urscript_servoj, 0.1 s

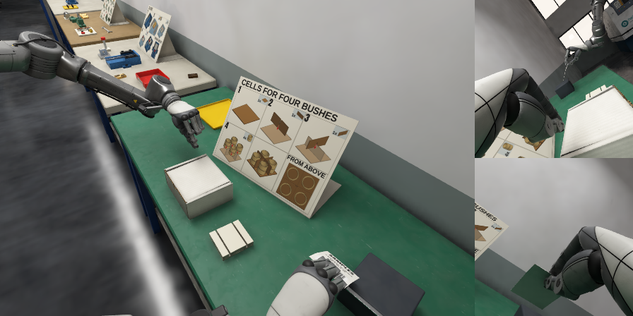R joints -9 83 -35 128 119 64 -53, 514 -490 164, 86 -13 -49, 49 -7 87, 0, tips 18 46 134, 18 58 135, 7 49 68, -11 47 60. L joints 66 42 -94 71 1 48 61, 637 16 133, -5 -57 -82, 7 82 -57, 0, tips 18 -44 134, 18 -54 135, 7 -48 68, -11 -47 60. Torso joints 832. Base. Camera 225 -533 624, 58 52 -63, 67 -74 0
servoj([-0.1544, 1.4544, -0.6190, 2.2366, 2.0722, 1.1188, -0.9313]) # right
rq_move(255) # right
set_thumb([0.018, 0.046, 0.134]) # right
set_index([0.018, 0.058, 0.135]) # right
set_middle([0.007, 0.049, 0.068]) # right
set_ring([-0.011, 0.047, 0.060]) # right
servoj([1.1451, 0.7373, -1.6432, 1.2330, 0.0206, 0.8436, 1.0696]) # left
rq_move(255) # left
set_thumb([0.018, -0.044, 0.134]) # left
set_index([0.018, -0.054, 0.135]) # left
set_middle([0.007, -0.048, 0.068]) # left
set_ring([-0.011, -0.047, 0.060]) # left
set_torso([0.832])
set_base([0.000, 0.000, 0.0000])

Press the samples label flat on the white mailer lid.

servoj([-0.0973, 1.3694, -0.6357, 2.3151, 2.1214, 1.1519, -1.1039]) # right
rq_move(254) # right
set_thumb([0.018, 0.055, 0.131]) # right
set_index([0.020, 0.047, 0.130]) # right
set_ring([-0.011, 0.046, 0.060]) # right
servoj([1.1444, 0.7376, -1.6431, 1.2343, 0.0203, 0.8425, 1.0692]) # left
set_thumb([0.021, -0.075, 0.120]) # left
set_index([0.024, -0.024, 0.119]) # left
set_ring([-0.012, -0.047, 0.061]) # left
set_base([0.000, 0.000, 0.0001])
